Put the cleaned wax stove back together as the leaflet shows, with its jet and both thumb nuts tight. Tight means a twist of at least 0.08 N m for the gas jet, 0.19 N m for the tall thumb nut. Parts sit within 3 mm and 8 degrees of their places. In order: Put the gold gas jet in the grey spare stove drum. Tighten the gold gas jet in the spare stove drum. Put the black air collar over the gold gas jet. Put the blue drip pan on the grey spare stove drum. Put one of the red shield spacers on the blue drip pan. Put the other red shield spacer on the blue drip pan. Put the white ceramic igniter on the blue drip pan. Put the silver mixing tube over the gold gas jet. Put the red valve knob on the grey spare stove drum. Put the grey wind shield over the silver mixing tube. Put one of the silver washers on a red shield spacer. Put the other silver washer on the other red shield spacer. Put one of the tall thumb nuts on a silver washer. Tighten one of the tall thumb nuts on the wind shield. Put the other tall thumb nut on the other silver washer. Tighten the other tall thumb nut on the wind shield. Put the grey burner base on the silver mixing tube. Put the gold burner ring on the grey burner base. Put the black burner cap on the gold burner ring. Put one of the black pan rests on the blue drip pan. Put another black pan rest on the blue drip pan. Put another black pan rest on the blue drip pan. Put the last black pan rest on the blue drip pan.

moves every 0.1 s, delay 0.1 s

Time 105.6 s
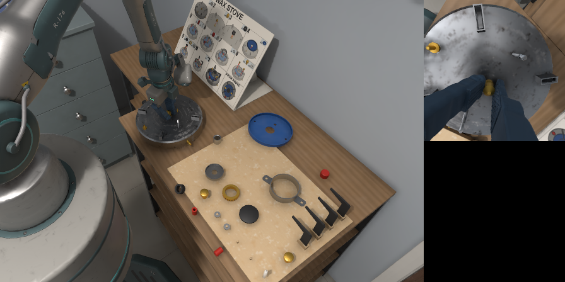C552 R461710444506599508559490580016e446555411

R501499498500519500500
R501499498500519500500
R501499498500519500500
R501499498500519500500
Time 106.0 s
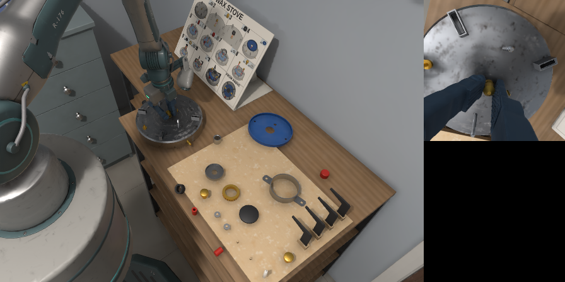C552 R461710443508600506579490561016e446555411

R501499498500518500500
R501499498500518499500
R501499498500517499500
R501499498501514500500
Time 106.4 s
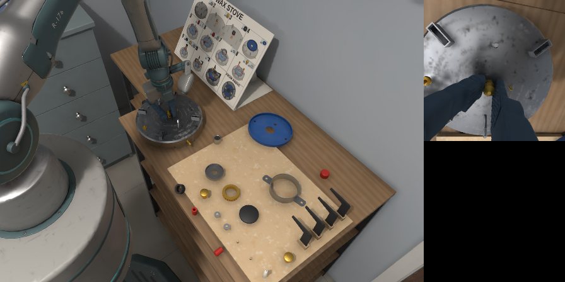C552 R462710442510599503592490538016e445556412

R500499499501510500500
hold
R500499499500501500500
hold
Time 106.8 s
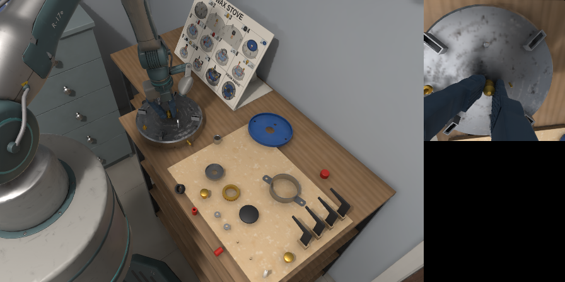C552 R462710442509600503595490529016e445556412

hold
R500499499500500500514
R500499499500500500505
hold
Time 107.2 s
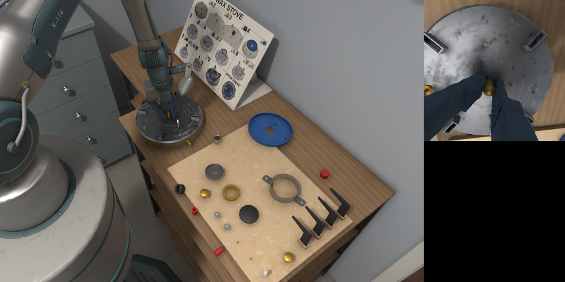C552 R462710442509600503595490529026e445556412

R500499499
hold
hold
hold
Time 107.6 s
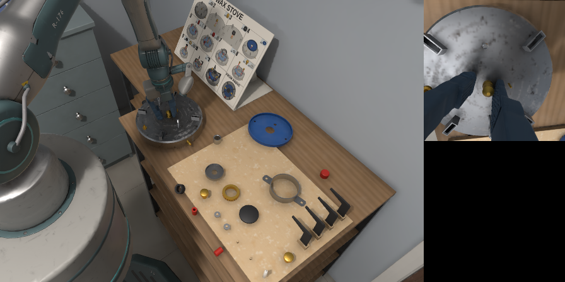C552 R462710443509600503595490529030e445556412

hold
hold
R501497498499498503500
R501495498498495507500
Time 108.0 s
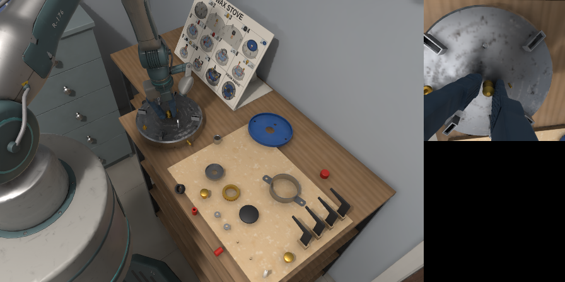C552 R462710442508600502595492530021e445556411

R500496499498494507500
R499497500499494505500
R499498500499493503500
R499498499500490501500
